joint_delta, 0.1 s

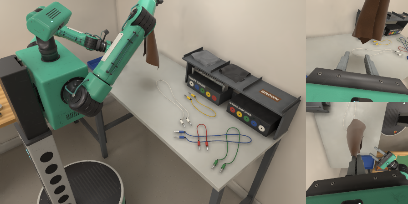R joints 128 -2 -114 51 139 -93 128, 646 66 1297, -1 11 -99, -99 -17 -1, 2. L joints 85 66 -91 140 25 -48 70, 537 162 1082, 79 -46 -40, -50 -86 0, 42. Torso joints 641. Base. Camera -242 -1069 1891, 49 60 -64, 77 -63 0

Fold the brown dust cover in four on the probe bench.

R497501497496506517577499 L469484513511424458556500 T501 B500500500
